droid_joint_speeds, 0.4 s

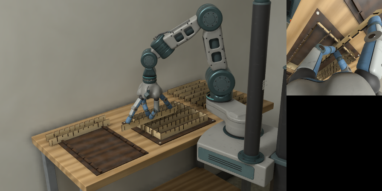R joints 22 -63 3 128 2 48 49, 444 125 80, 4 0 -100, 98 -17 3, 0, tips 0 -7 156, 117 0 144, 0 8 157, -115 0 146. Torso joints 584. Base. Camera -581 1227 776, 64 -67 -37, -73 -68 -4

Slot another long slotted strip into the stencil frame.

[0.78, -0.78, -0.48, 0.52, 0.03, -0.06, -0.02, 1.00, 0.000, 0.000, 0.000, 0.000, 0.000, 0.000, 0.000, 0.000, 0.000, 0.000, 0.000, 0.000, -0.002, 0.000, 0.000, 0.000]
